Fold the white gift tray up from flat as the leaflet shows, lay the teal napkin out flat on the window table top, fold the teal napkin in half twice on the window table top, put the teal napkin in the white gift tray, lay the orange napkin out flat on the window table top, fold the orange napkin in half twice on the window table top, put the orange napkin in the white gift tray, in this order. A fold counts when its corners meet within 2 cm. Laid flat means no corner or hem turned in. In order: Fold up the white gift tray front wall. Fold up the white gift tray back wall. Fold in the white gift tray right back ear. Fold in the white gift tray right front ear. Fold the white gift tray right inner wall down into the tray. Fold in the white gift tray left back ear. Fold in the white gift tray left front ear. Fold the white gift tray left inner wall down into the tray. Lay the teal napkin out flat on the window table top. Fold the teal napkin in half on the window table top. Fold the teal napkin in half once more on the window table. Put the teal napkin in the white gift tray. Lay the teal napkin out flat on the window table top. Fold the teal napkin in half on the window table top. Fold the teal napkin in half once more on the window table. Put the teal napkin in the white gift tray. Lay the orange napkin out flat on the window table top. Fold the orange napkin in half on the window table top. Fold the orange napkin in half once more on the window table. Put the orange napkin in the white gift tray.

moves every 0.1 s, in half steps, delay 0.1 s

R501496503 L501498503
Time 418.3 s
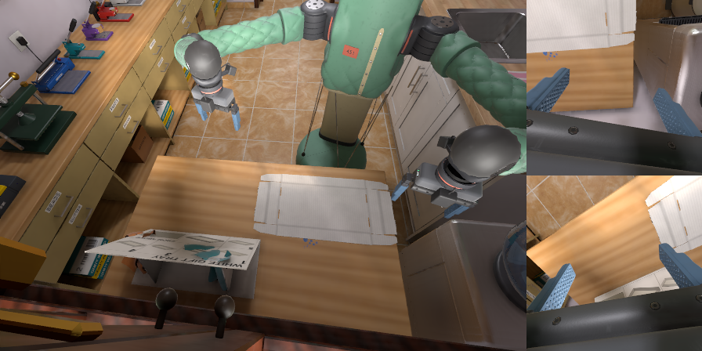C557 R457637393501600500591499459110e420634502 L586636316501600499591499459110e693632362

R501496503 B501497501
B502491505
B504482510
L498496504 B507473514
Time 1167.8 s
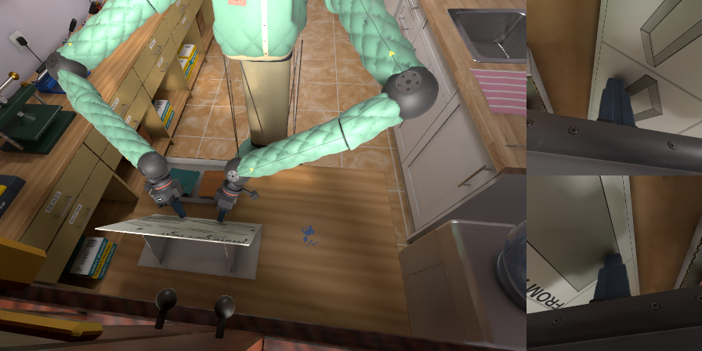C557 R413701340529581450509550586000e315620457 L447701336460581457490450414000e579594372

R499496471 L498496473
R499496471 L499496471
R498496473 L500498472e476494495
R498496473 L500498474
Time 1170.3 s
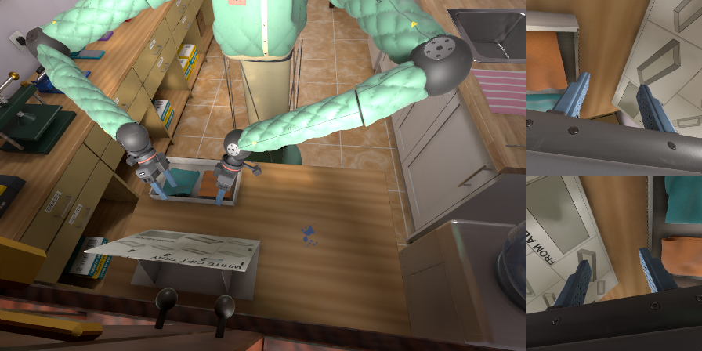C557 R405679357529586458511541591067e304605469 L451678351461585465490458410066e587576373

R482448566511500500500 L518450563512500498500
R480450565512500498509 L518448563510500497510
R478452565512500498500 L519452564512500498500
R474452563513500499509 L519450564513502499509e512464507
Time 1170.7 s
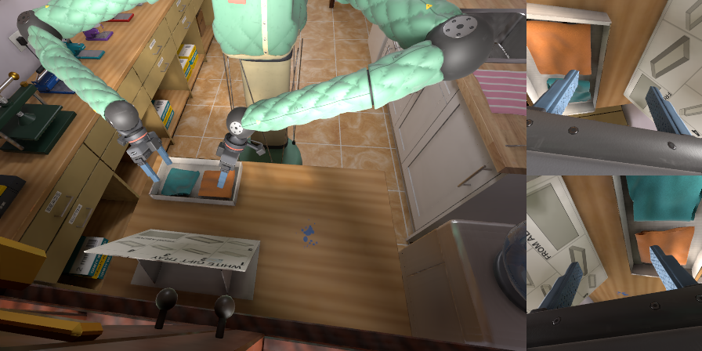C557 R401668371530588465510534593089e298596480 L455668364462588472489465407089e592568374

R476454564513498499500 L519454564513502499500
R477456566513498499508 L518454563513500499508
R480456565513500499500 L518454561513500499500
R485460559512500498504 L517460554512500498504
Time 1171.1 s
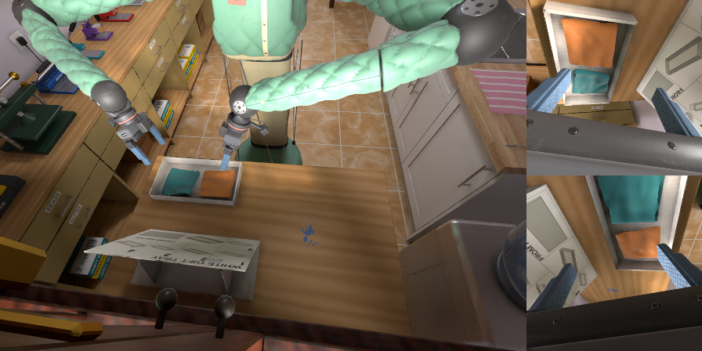C557 R395658385531591473510525596106e294590492 L459658377462590480489474404106e597561377

R487468549509500499500 L515468543510500497500e503476503
R490478535507500499500 L511474532507500499500
R496488520 L506484517
hold
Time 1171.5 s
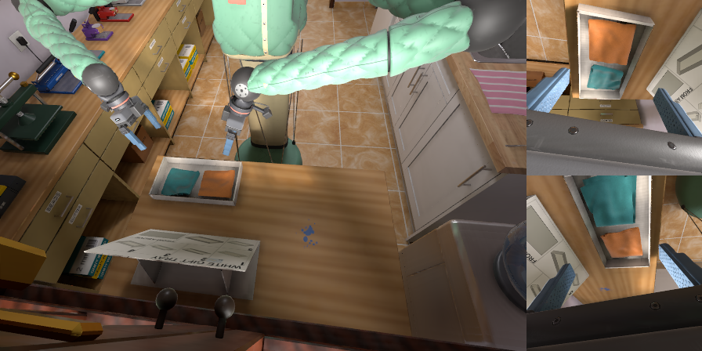C557 R392652395532592479511519598110e292585501 L462651387463592486489481402110e599556378

hold
hold
hold
hold
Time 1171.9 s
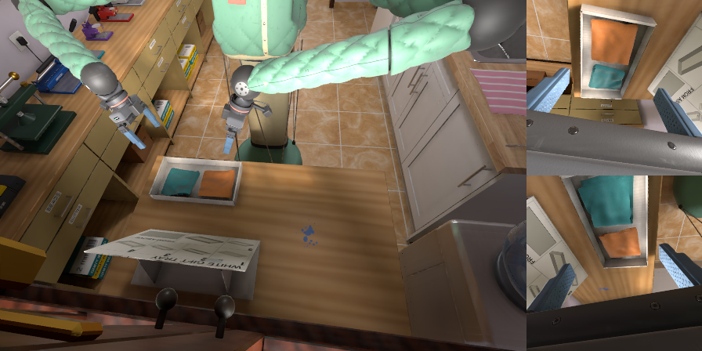C557 R391652396532592480511518598110e292584502 L462650387463592487489482402110e599556378

R502496505 L500496504
L500496504
R503496503
hold
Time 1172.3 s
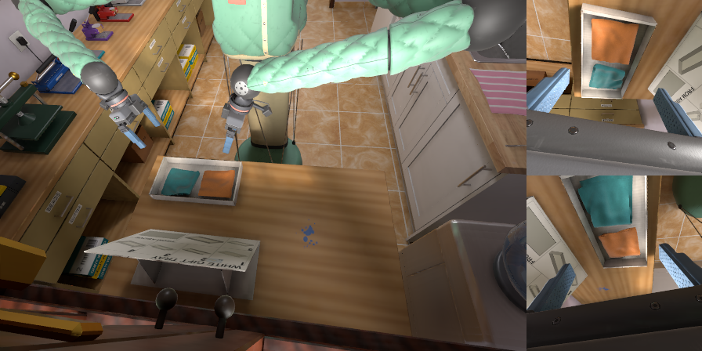C557 R391651396532592480511518598110e292584502 L462650387463592487488482402110e599556378

hold
hold
hold
hold
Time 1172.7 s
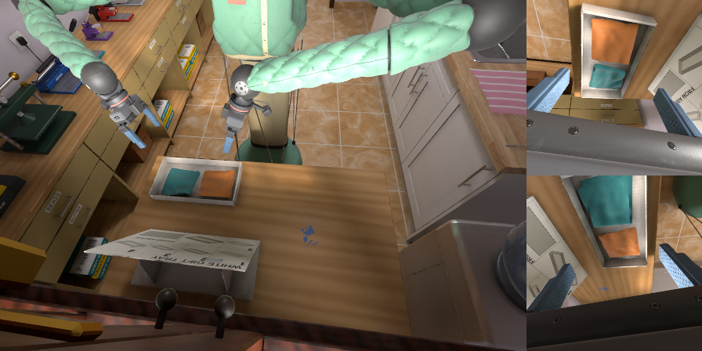C557 R392651396532592480511518598110e292584502 L462650387463592487489482402110e599556378

hold
hold
hold
hold
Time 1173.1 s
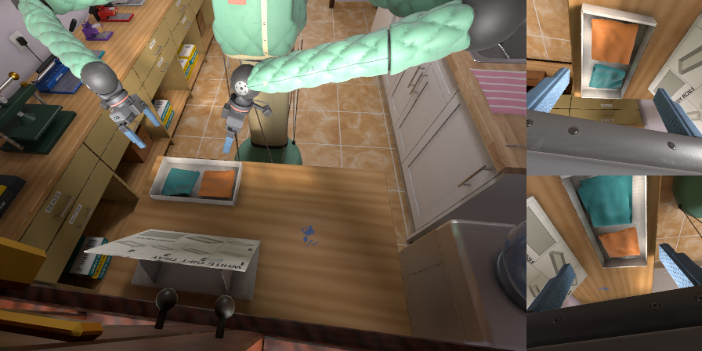C557 R392651396532592480511518598110e292584502 L462650387463592487489482402110e599556378

done
